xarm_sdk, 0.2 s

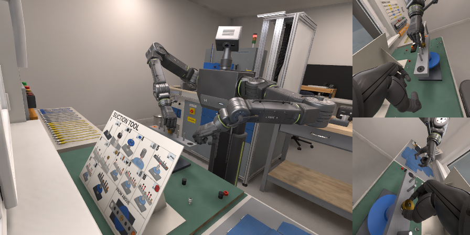R 442 5 977, 0 0 -100, 24 97 0, 12, tips 13 22 104, 13 57 105, 6 37 53, -8 35 47, -18 35 43. L 441 211 982, -21 -15 -96, -57 82 0, 17, tips 14 -19 90, 14 -60 92, 5 -37 62, -8 -34 55, -18 -33 50. Base. Camera 992 625 1273, -66 -70 -27, -74 66 8
right.set_servo_cartesian([441.6, 4.9, 976.8, 179.9, -0.2, 166.1])
right.set_gripper_position(129)
right.move_thumb(12.5, 22.4, 104.4)
right.move_index(12.6, 56.9, 105.2)
right.move_middle(5.6, 37.5, 52.7)
right.move_ring(-8.2, 35.2, 47.3)
right.move_little(-18.2, 34.8, 43.2)
left.set_servo_cartesian([440.5, 211.2, 981.8, -179.7, -15.3, -145.0])
left.set_gripper_position(177)
left.move_thumb(14.1, -19.0, 90.5)
left.move_index(13.9, -60.1, 91.6)
left.move_middle(5.4, -36.6, 61.9)
left.move_ring(-8.3, -33.9, 55.1)
left.move_little(-17.6, -33.0, 50.0)
base.move(0.0, 0.0, 0.0)

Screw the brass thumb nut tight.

right.set_servo_cartesian([441.5, 4.9, 977.2, 180.0, -0.2, 166.2])
right.set_gripper_position(182)
right.move_thumb(12.1, 18.7, 104.5)
right.move_index(12.4, 60.6, 105.3)
right.move_middle(5.6, 37.0, 53.3)
right.move_ring(-8.3, 34.8, 47.5)
right.move_little(-18.0, 34.9, 43.3)
left.set_servo_cartesian([440.3, 211.4, 981.7, -179.7, -15.3, -145.0])
left.set_gripper_position(182)
left.move_thumb(13.3, -18.5, 90.5)
left.move_middle(5.4, -36.7, 61.5)
left.move_ring(-8.4, -33.8, 55.0)
left.move_little(-17.8, -33.0, 49.7)
